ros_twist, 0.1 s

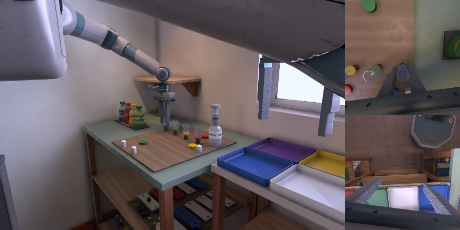R 541 -325 252, 0 0 -100, 0 100 0, 128. L 585 448 64, 0 0 -100, -30 95 0, 32. Base. Camera 133 -619 374, 41 88 -23, 90 -43 -3

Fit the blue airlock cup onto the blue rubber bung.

right_twist: {linear: {x: 0.000, y: 0.000, z: 0.000}, angular: {x: 0.00, y: 0.00, z: 0.00}}
right_gripper: {position: 0.128}
left_twist: {linear: {x: 0.000, y: 0.000, z: 0.000}, angular: {x: 0.00, y: 0.00, z: 0.00}}
left_gripper: {position: 0.027}
cmd_vel: {linear: {x: 0.000, y: 0.000}, angular: {z: 0.00}}
